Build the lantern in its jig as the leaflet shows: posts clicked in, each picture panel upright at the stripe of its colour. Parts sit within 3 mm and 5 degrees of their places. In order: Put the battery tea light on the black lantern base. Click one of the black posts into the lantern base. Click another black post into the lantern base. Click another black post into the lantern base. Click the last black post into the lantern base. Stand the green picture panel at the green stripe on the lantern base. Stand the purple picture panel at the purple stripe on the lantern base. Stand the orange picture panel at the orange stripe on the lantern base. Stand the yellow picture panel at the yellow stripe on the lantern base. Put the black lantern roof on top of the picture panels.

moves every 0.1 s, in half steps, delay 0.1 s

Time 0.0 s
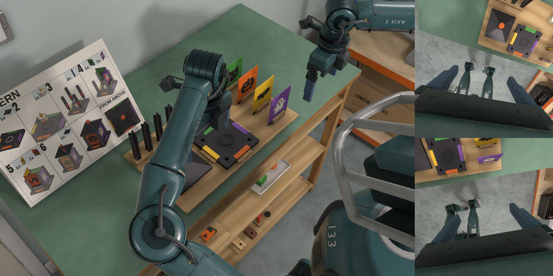C552 R572692445500600500564500577110e645637433 L500684395501600500564499577110e481651325

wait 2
R502498503499502503500
R505496509499504505500
R511494515499508505500
R513492518498512508500
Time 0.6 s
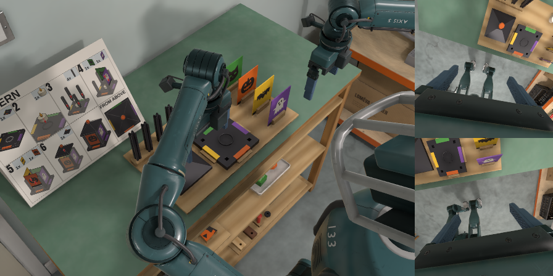C552 R572691446498600499565502576110e647638433 L500684395501600500564499577110e481651325

R516492523496514514500
R519494526496516516500
R521494529494518517500e539540500
R522496531492518518500e538546501
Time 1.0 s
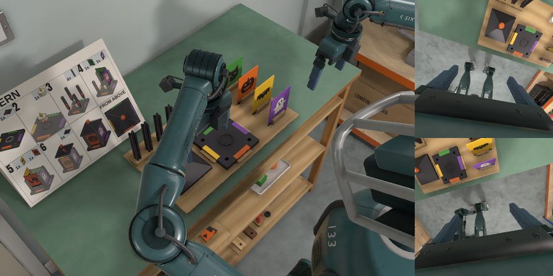C552 R576690451487599497573512568110e653645434 L500684395501600500564499577110e481651325

R520500530489518520500e537558504
R517506530487518521500e533570509
R512508530486518524500e526578513
R504512528484516525500e518584515
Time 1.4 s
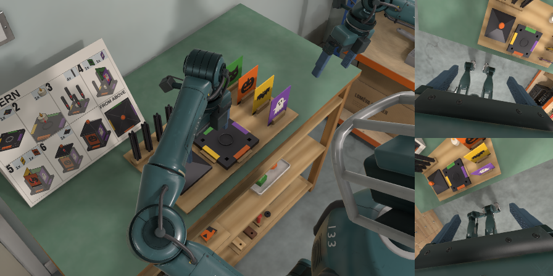C552 R580690458471595491578529555110e661657435 L500684395501600500564499577110e481651325

R492518523482512524500
R480522518479510524500
R467524514476508523500e475592528
R452526509474506519500e461582529
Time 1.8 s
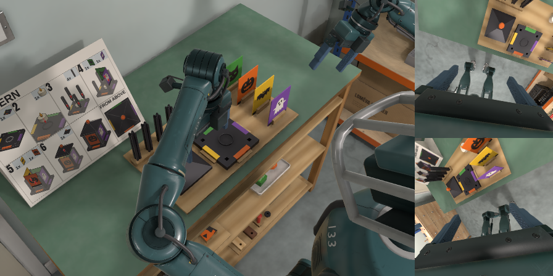C552 R577694462453586481575551543110e662678440 L500684395501600500564499577110e481651325

R437528503471506514500e443576533
R420530497467506507500e424570536
R407534491464510498500e410560536
R397538485463512487500e399546533
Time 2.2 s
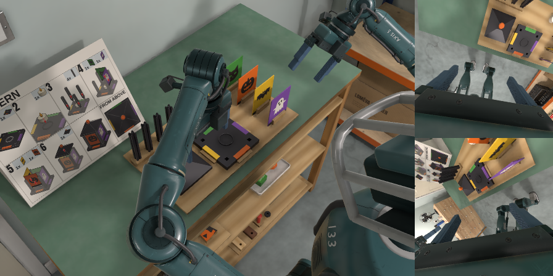C552 R562700462445576464572565525110e650694446 L500684395501600500564500577110e481651325

R392538476464514477500e392526529
R390538469465516467500e389508524
R393534462473518460500e388494518
R400530458481520455500e391482511
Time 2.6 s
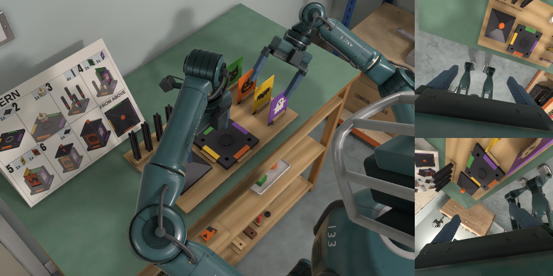C552 R538708456456574450586552501110e626701453 L500684395500600500564500577110e481651325

R406524457492520454500e395468505
R415516461501522453500e398456499
R424510463506524455500e403450491
R433504467515526457500e412450483
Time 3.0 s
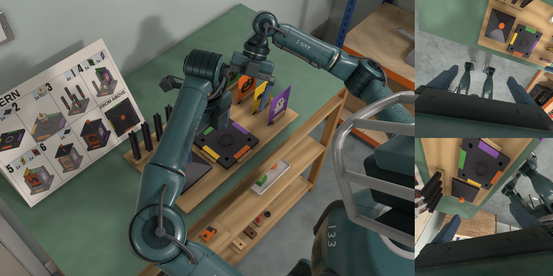C552 R519713447476585452597519485110e603694454 L500684395501600500564500577110e481651325

R442498475522526462500e419444479
R452492481527528466500e429438476 Le500500500
R459486489530528471500e438436473
R465480495530528476500e445442469
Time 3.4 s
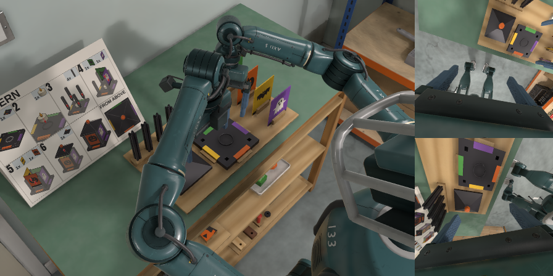C552 R507712442494596471594496467110e585682449 L500684395501600500564500577110e481651325

R470476501530528480500e452444468
R477476504531526485500e464450470
R482474505528524489500e468458472
R487476505525520491500e473464474
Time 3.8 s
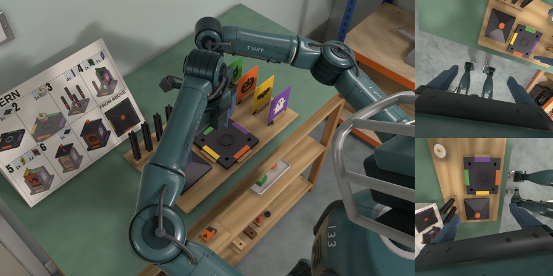C552 R501707442503600494585494447110e574670443 L500684395501600500564499577110e481651325

R488478507522516494500e480468477
R491480505517514497500e486476483
R496486505511510499500e491484489
R498492504506504499500
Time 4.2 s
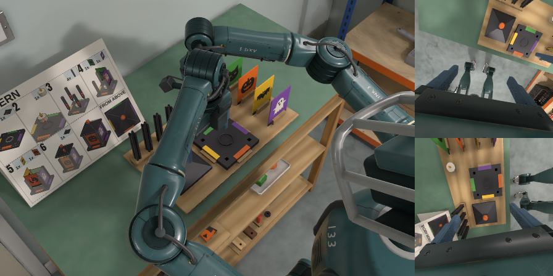C552 R499702444507599508577499437110e569663438 L500684395501600500564499577110e481651325

R498498501
hold
hold
hold
hold
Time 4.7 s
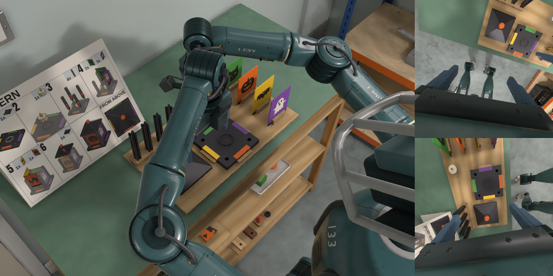C552 R499702444508599509577500436110e569662437 L500684395501600500564499577110e481651325

B503496499
B507490497
B511483495
B514477494
B517472492
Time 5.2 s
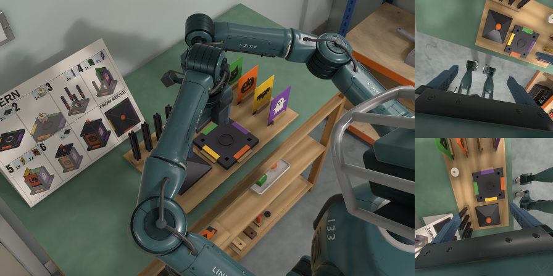C552 R500702449508599509576500435110e570662441 L501684400501600500565499576110e481651331

B520469491
B522467491
B523465490
B522465490
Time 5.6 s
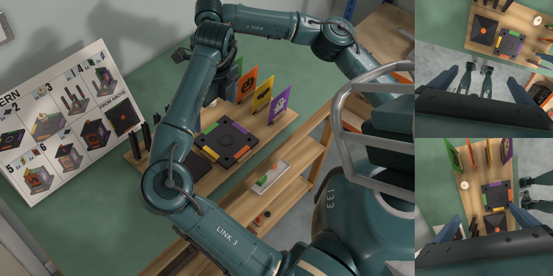C552 R506702467508599509575500433110e575662457 L505684418501600500567499574110e483651349

B521467491
B519470492
B517474492
B513480494
